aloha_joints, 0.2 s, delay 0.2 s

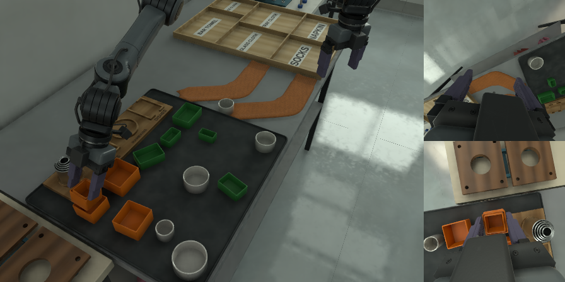R joints 11 31 30 56 -12 -58 29, 432 -749 107, 19 -42 -89, -79 -60 12, 51. L joints 13 -6 -43 101 11 -115 33, 390 -38 231, 0 0 -100, 0 -100 0, 94. Torso joints 595. Base. Camera 992 -665 744, -65 28 -71, 39 92 0
[0.228, -0.104, -0.748, 1.764, 0.189, -2.009, 0.578, 1.00, 0.190, 0.550, 0.517, 0.986, -0.204, -1.014, 0.513, 0.55, 0.595, 0.000, 0.000, 0.000]

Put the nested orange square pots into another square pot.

[0.229, -0.104, -0.748, 1.764, 0.189, -2.009, 0.578, 1.00, 0.190, 0.548, 0.511, 0.968, -0.202, -0.992, 0.507, 0.47, 0.595, 0.000, 0.000, 0.000]
